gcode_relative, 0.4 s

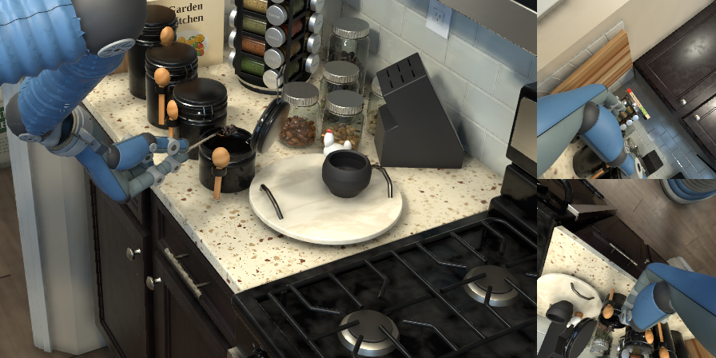R 713 -5 1023, 99 16 -6, -8 13 -99, 0, tips 27 63 198, 30 85 200, 11 72 101, -19 69 90. L 702 307 1175, 73 -68 -1, -68 -73 -9, 154, tips 26 17 196, 37 -167 199, 7 -168 200, -22 -169 194. Camera 128 -1282 1891, 44 71 -55, 87 -50 5

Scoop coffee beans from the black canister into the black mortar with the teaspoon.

T1 G91 G1 X-21.0 Y-46.3 Z21.5 A-0.9 B-0.3 C-4.9 S0.1
T2 G91 G1 X-0.4 Y-0.1 Z0.3
